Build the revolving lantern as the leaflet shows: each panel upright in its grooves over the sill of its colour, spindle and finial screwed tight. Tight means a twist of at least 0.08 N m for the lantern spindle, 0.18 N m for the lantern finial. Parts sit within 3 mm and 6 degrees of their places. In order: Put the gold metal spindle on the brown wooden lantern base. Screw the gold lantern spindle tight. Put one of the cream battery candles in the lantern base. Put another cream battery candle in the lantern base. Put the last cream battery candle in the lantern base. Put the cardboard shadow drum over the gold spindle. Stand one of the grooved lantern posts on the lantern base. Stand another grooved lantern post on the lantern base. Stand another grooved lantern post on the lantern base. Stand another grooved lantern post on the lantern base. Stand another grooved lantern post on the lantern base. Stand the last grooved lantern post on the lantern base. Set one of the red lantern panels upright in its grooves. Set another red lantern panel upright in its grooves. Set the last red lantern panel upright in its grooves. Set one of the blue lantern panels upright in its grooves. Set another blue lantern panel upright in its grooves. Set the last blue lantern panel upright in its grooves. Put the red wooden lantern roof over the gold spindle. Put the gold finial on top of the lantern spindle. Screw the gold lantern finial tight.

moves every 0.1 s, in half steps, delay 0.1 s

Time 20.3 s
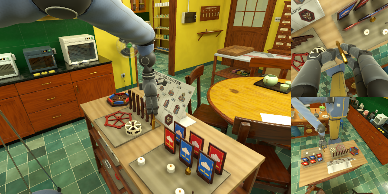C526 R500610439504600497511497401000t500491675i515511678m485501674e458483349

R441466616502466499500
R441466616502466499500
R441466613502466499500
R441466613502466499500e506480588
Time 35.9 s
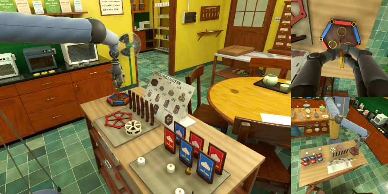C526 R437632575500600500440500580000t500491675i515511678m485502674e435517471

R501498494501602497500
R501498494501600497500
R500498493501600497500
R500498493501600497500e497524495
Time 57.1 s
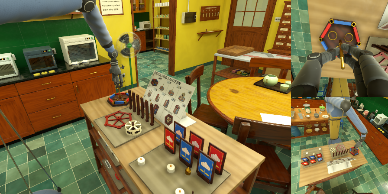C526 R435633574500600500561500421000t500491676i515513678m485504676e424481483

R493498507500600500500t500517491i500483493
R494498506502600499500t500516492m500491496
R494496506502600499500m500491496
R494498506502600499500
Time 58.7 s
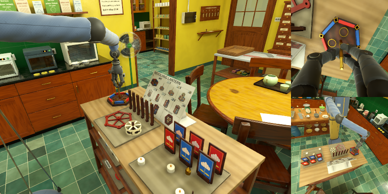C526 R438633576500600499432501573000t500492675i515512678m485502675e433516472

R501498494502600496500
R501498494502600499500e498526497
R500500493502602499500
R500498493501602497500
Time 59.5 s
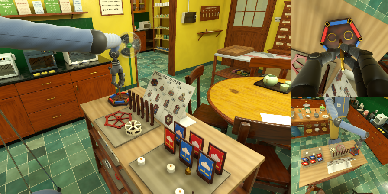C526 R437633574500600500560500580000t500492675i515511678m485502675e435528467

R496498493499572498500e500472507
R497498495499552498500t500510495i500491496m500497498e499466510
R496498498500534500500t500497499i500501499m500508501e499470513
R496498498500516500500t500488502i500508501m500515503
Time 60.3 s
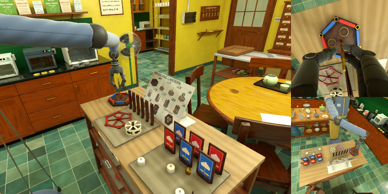C526 R437633572500600500595500531016t500480676i515519678m485518678e436522467

Ri500499500
R497496502
R497494502
hold
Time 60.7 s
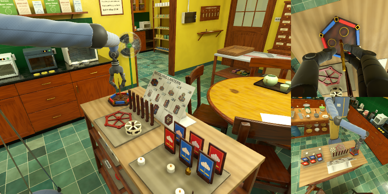C526 R437633573500600500595500531017t500480677i515520679m485519678e436522468

hold
R497498499
hold
R498498501496486498500t500497500i500502500m500503500e487482520
R499498503492460495500e477444546
R502496506489434493500t500494500i500506500m500506500e466430562
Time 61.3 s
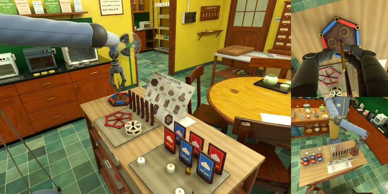C526 R437633573501600499594500535017t500479677i515519678m485519678e435520469

R503496505485418491500
R503496505484410486500t500494500i500506500m500506500
R500496504488406484500e474460530
R497500502491406482500
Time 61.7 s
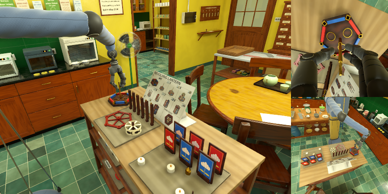C526 R438633574508599493567500574028t500474677i515524678m485524678e429508479

R497504499494408480500
R494510499497408481500e511466491
R493510497502410480500
R495510496504412481500e539486454
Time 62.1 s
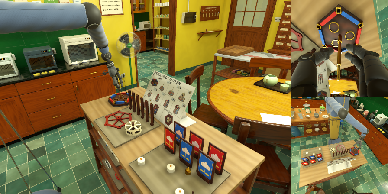C526 R438634574527596501495500600034t500471677i515527679m485527678e429498479

R495510496506418484500e546496445
R498514497507422489500
R501520497507424493500
R501526497507424496500e539498442
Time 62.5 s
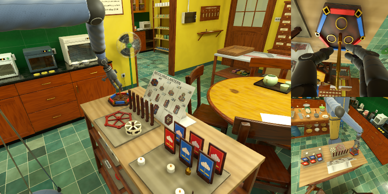C526 R438637574532592523438501579034t500471677i515527679m485528678e437494469

R501528497508426497500e533498448
R502528499509426499500t500501500i500499500m500499500e538522440
R503524501507428500500
R502528499506430501500t500503499i500497499m500498499
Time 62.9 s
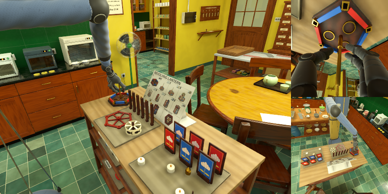C526 R438643574517590541406502534034t500471677i515527679m485528678e444493458

R502522503504430502500t500506499i500495499m500495499
R501524502500436504500t500502499i500498499m500498499
R502518503499446503500t500503499i500497499m500497499
R500512504501464502500t500504501i500496501m500496501
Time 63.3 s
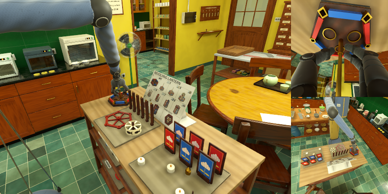C526 R439649574494589546401501485026t500475676i515524678m485524677e447497454

R499504503501484502500t500503501m500497501e527598438
Rt500503501i500496501m500497501
R504500491t500505500i500494500m500495500
Rt500505500i500494500m500495500
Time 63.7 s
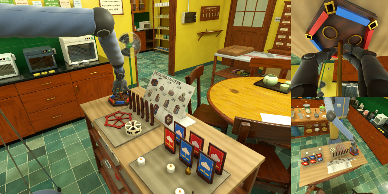C526 R439651574485588544405500468020t500478677i515520679m485521678e450508448

Rt500505500i500499499m500495500
Rt500505500m500495500
Rt500505500m500495500
Rt500505500m500495500
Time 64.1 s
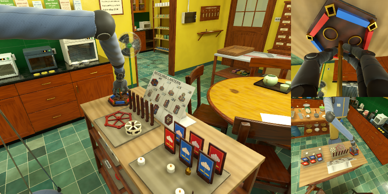C526 R439651574486588544405500469010t500484677i515518678m485515678e450509447

Rt500500499m500494500
Rt500499500m500494500
Rt500506498i500496499m500497499
R496498500500502500500t500514495i500490497m500493496
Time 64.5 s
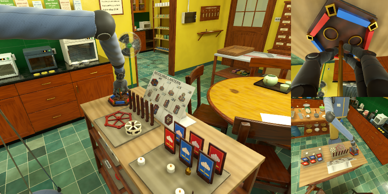C526 R439651574485588544405500469006t500486677i515520678m485510678e450509447

R496496500500508500500t500517493i500488496m500492495
R494496499500516500500i500487496m500492496
R494496499500522500500t500517492i500485495
R493496497502530499500t500519491i500484494m500493497
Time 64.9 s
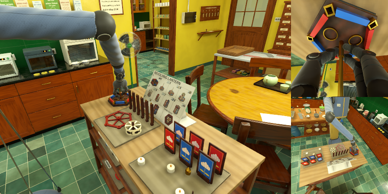C526 R439651574488588545403500474000t500489676i515519678m485504676e450509446

R492496498501540497500t500520489i500483493
R492496498501546497500
R492496498500546500500e497520502
R492496498502546499500
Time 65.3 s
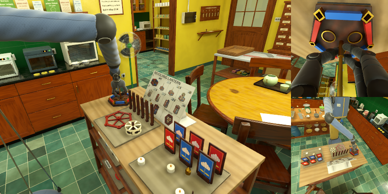C526 R439651574501588547400501501000t500489676i515518677m485503675e451512444

R490496499502546499500
R490494499502548499500e487524520
R490494499502548499500e484520527
R491494501502548499500i500486495m500495498
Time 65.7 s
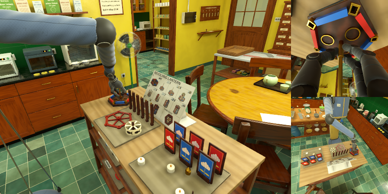C526 R439651574516588544406500534000t500489676i515517677m485503675e450516446

R489494502501548497500
R490494504501548497500
R490494504502548499500e472528542
R492492503502544499500
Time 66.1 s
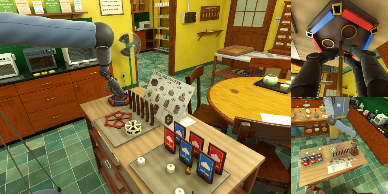C526 R438652573529588536422500563000t500488676i515516676m485504676e446521452

R493494504501538497500
R493494504501542497500
R493492504501558497500e451536562
R493492507501566497500e440538574
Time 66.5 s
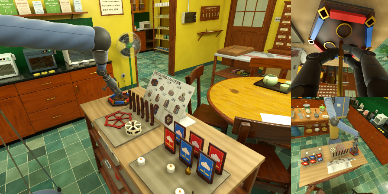C526 R438652573539588526444500583000t500488676i515516676m485505676e440526459

R493492507501564497500t500521489i500488497m500492496e437534573
R494492506501558497500e439528567
R495494503501552497500e439508572
R495494503500544496500i500489497m500489495e442484572
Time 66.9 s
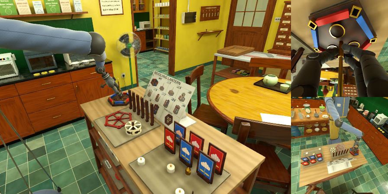C526 R437652574545589508484500599000t500488676i515515676m485507677e430532472

R498494504500538496500e446480565
R497494502501530497500e457486551
R497492502499524498500
R497492502499518498500e468496532
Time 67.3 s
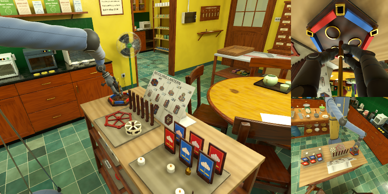C526 R437652574546589495510500599000t500488676i515515676m485506677e421528483

R498494504501514497500e472492530
hold
hold
R498494501499504498500
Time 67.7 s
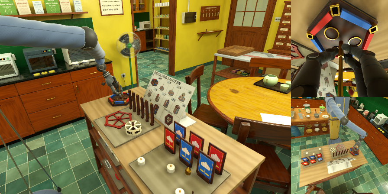C526 R437652574546589491519500598000t500488676i515515676m485507677e418527487

hold
hold
Rt500511495i500495499m500494498
Rt500501500i500499500m500499500
Rt500499500i500502500m500501500
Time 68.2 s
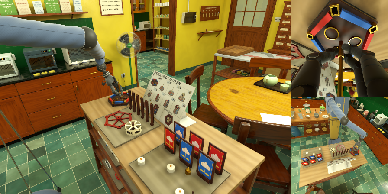C526 R437652574545589491520500598001t500488677i515515677m485507677e417527487

Rt500498499i500503500m500502499
Rt500497499i500505500m500504499
Rt500491499i500509500m500513499
Rt500484500i500517501m500517500
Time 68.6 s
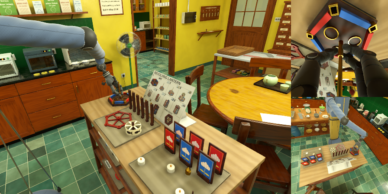C526 R437651574546588490520500598006t500485677i515518677m485509677e417527488

Rt500488500i500512501m500517501
Ri500505501m500510501
Rt500499500i500497501m500504501
R497484499e495488508
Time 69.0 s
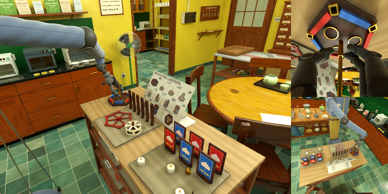C526 R437651574546588490521500598036t500471677i515532678m485527677e416527488

R497462499i500497500e501460509
R498434501e501426516
R498408501e498392520
R498384501e500380514
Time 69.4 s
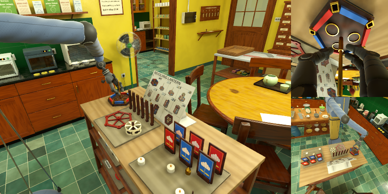C526 R437645574546588490520500598034t500471677i515528678m485528678e418518489

R496372500e507398503
R496366500e511418491
R498368501e509422487
R502384496e502418489
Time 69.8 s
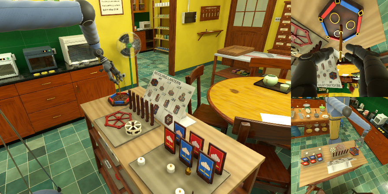C526 R436619574546588491520500598034t500471677i515528678m485528678e420494489

R501408490e493412493
R507434470499502503500m500501500e496406486
R515464441500500504500e507404470
R525490408500500507500t500499500i500501500e530422446
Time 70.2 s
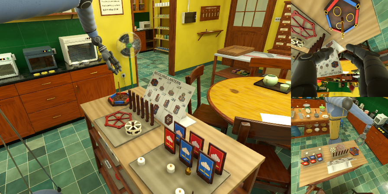C526 R438600571546588491520500598034t500471677i515528678m485528678e420474485

R533512387501500509500m500501500e559462422
R536528378501500509500t500498500i500502500m500501500e576494407
R537536375502500511500m500501500e579506397
R535538376500500512500t500498500i500502500m500502500e574510396
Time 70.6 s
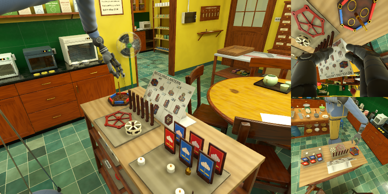C526 R444602549542590492520500598036t500470677i515529678m485529678e431462470

R532536378499500510500e568514395
R530534379501500509500t500498500e561514395
R533534380501500509500t500499500i500501500m500501500
R533536377501498509500t500499500i500502500m500501500
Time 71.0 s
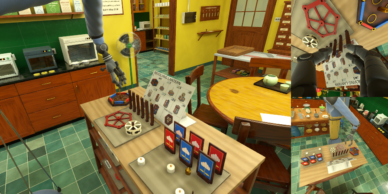C526 R452610523536593493519500598040t500468677i515531678m485531678e446463447

R534536379501498509500t500499500m500501500e548522385
R534536379501500509500t500498500m500502500e540518384
R533536380499500510500e535520380
R532536378499500510500i500501500m500502500e531524376
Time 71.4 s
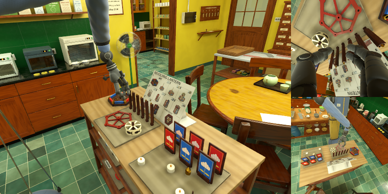C526 R460618497530595495518500598043t500467677i515532678m485532678e456466422

R532536378501500509500t500499500e524522373
R532534378501500509500t500499500i500502500m500501500e518524372
R533534377501500509500t500499500m500501500e513526371
R533534377501498509500t500498500i500502500m500502500e506528375
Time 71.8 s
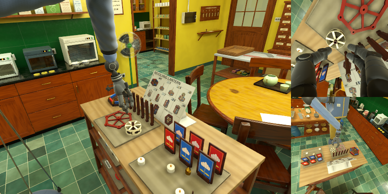C526 R467627471523597495518501598046t500465677i515533678m485533678e461470395

R533536377503498508500e499528375
R533536380503500508500i500502500e493526377
R533534380501500509500t500499500i500501500e488526380
R532534378501500509500t500499500i500502500m500502500e484530389
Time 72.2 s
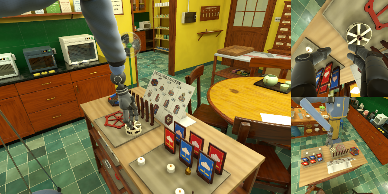C526 R475635445517599497517500599049t500463677i515535678m485535678e461475369

R533536377500500507500i500501500
R532534383502500506500t500498500i500501500e474548384
R527532390503498508500i500501500e467572377
R522526408502498506500t500499500e466570394
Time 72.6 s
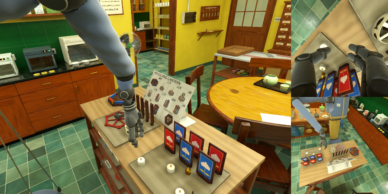C526 R482643419511599498517500599052t500462677i515536678m485537678e456482344

R517518433499500503500e473558427
R510508463e484538460
Re493520481
R497496499500500500500
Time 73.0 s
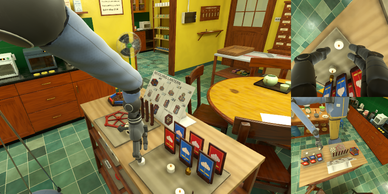C526 R487648404507600499516500599053t500461677i515537678m485537678e450493326

hold
hold
R493518500
R487540499t500504500i500496500m500496500
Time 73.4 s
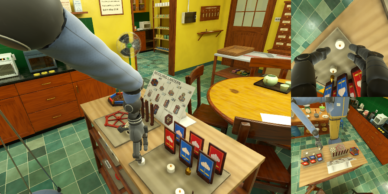C526 R487648404507600499516500599053t500461677i515537678m485537678e450494325

R489550498t500504499i500497499m500496499
R496542500500500500500t500503500i500497500m500496500e494560490
R496526500t500510500i500490500m500490500e489562483
R495510496t500504500i500497500m500497500e490540485
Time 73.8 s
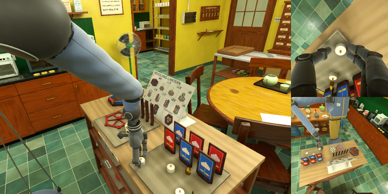C526 R486657404507600499516500599046t500465676i515534678m485533678e451500327

Rt500512497i500491499m500491498
R496504498t500519494i500483496m500485496
Rt500520493i500481495m500484495
Ri500487497m500484496
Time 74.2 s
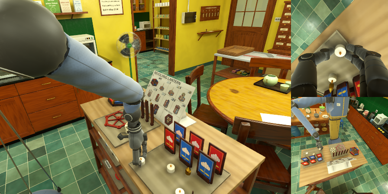C526 R485659404507600499516500599028t500476675i515526677m485526677e449505324

Rt500514495i500491498
R497498499t500513496i500493499m500486496
R497492499t500512497m500487497
R497486499t500511497i500494499m500488497e497508495
R497478499t500510497i500495499m500489497
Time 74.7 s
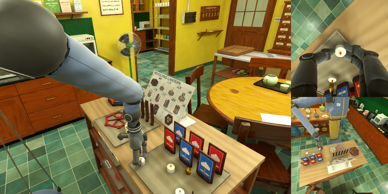C526 R485659403507600499516500599025t500476675i515523677m485525677e449505324

R496478500t500507498i500497499m500492498
R497482502t500503499i500499500m500495499
Ri500501500
R498496501t500502499
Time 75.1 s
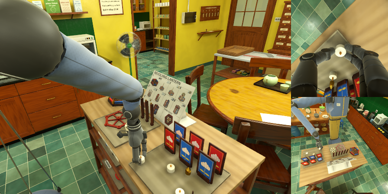C526 R485655403507600499516500599026t500476676i515524677m485526678e448505322

hold
hold
Rt500505499i500498500m500493498
R497496499
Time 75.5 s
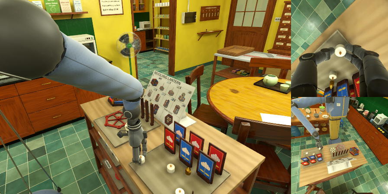C526 R485655403507600499516500599028t500475676i515525677m485526678e448505322

R499496498t500506499
Rm500492498
Rm500493498
Rt500504499
Ri500499500m500495499
